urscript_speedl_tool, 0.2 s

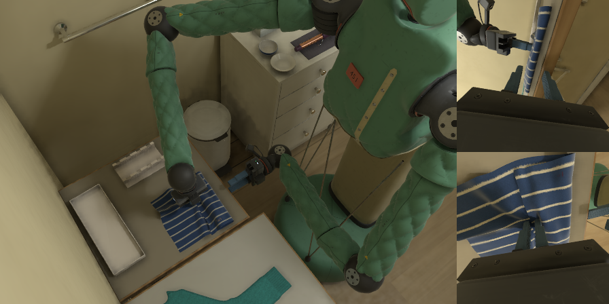R -109 1408 671, 13 99 8, 82 -15 55, 10. L 20 1407 731, -83 5 -55, 5 100 2, 41. Base. Camera 2224, 0 85 53, 100 0 0

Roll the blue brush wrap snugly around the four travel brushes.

speedl(in_tool([-0.001, 0.034, 0.003, 0.00, 0.00, 0.00]), a=5) # right
rq_move(232) # right
speedl(in_tool([0.000, 0.000, 0.000, 0.00, 0.00, 0.00]), a=5) # left
rq_move(160) # left
set_base([0.000, 0.000, 0.00])
